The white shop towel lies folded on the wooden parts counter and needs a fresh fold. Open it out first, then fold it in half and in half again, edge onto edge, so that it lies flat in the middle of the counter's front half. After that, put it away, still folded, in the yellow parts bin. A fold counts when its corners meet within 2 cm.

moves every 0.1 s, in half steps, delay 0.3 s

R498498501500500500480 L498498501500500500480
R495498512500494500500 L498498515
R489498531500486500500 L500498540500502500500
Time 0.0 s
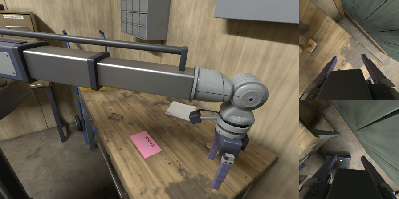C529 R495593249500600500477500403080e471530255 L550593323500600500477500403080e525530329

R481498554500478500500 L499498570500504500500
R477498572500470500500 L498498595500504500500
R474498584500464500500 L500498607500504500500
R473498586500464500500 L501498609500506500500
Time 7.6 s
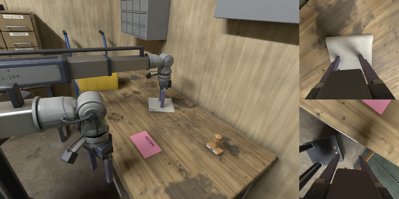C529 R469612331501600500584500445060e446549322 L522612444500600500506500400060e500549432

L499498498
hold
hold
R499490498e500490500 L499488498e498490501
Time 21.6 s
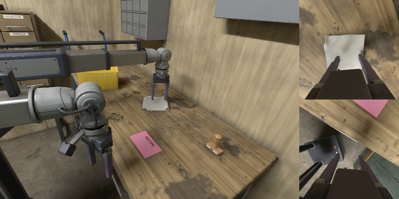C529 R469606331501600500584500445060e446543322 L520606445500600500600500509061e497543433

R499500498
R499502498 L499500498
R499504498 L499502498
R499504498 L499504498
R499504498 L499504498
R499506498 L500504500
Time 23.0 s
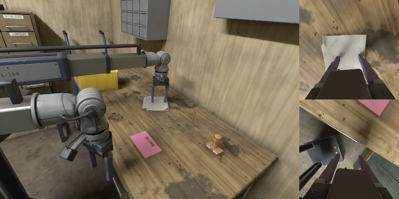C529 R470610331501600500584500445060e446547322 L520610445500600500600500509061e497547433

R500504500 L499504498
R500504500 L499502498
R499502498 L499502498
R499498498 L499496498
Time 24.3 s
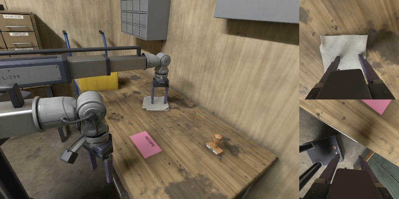C529 R469612331501600500584500445060e446549322 L520612445500600500600500508061e497549433

L501498497500548500500
L501498497500548500500
L501498497500548500500
L501498497500548500500
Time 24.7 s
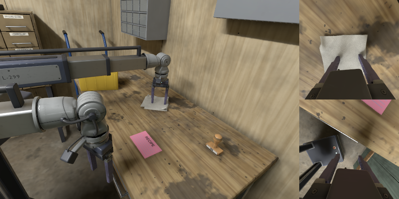C529 R469612331501600500584500445060e446549322 L520612444500600500598500482060e497549433

L501498497500548500500
L501498497502548499500
L499498498502548499500
L499498498500548500500
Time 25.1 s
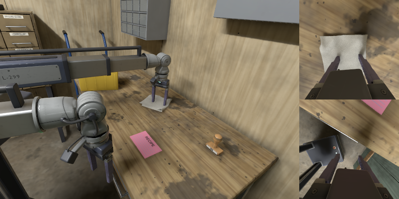C529 R469612331501600500584500445060e446549322 L520612444500600500587500450060e498549433

L501498497500548500500
L501498497500548500500
L501498497500548500500
L501498497500548500500
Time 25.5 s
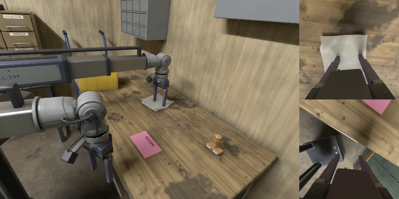C529 R469612331501600500584500445060e446549322 L520612444500600500565500424060e498549433

L501498497500550500500
L501498497500544500500
L501498497500536500500
L499498498500524500500
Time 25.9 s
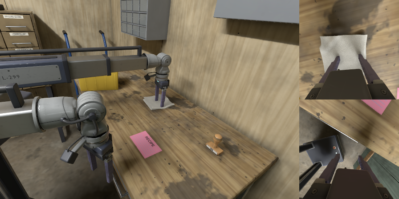C529 R469612331501600500584500445060e446549322 L520612444500600500535500406060e498549433

L499498498500514500500
hold
hold
hold
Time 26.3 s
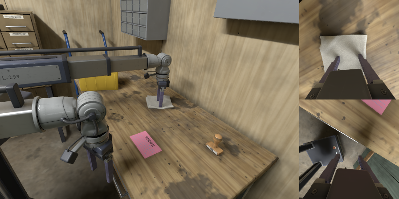C529 R469612331501600500584500445060e446549322 L521612444500600500510500400060e498549433

R499490498e500490500 L499488498e499490498
R499476498e500476500 L499474498e499476498
R499464498e500466500 L499462498e499466498
R499466498e500468500 L499464498e500468500
R499480498e500482500 L499478498e500482500
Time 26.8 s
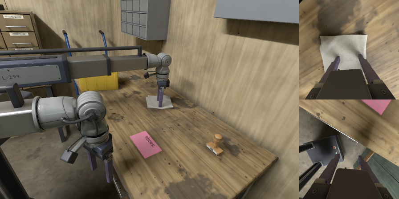C529 R469612331501600500584500445060e446549322 L520612444500600500508500400061e498549433

hold
hold
hold
hold
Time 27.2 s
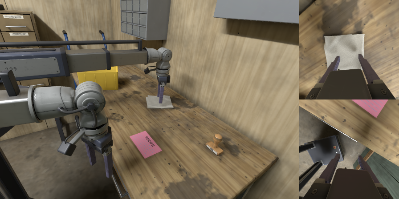C529 R470605331501600500584500445060e446543322 L521606444500600500508500400061e498543433

L495496506500484500474
L490496514500468500500
L484496522502452499500
L479496527502442499500
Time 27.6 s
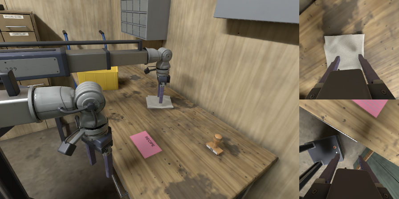C529 R470606331501600500584500445060e446543322 L520606444500600500509500400061e498543433

L478496530500436500500
L478496530500434500500
L478496530500434500500
L480496529500436500500
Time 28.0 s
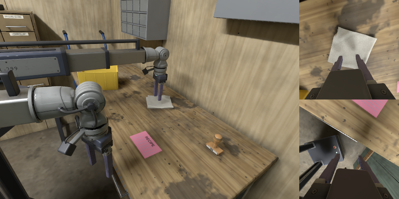C529 R470606331501600500584500445060e446543322 L517606449500600500544500410038e495543436

L480496531500436500500
L479496532500434500500
L478496530500434500500
L478496530502436499500
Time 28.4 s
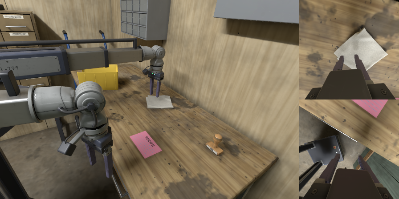C529 R470606331501600500584500445060e446543322 L513606456500600500581500441035e492543442

L483496524502448499500
R499498498 L486496517500462500500
L492496509500478500500
hold
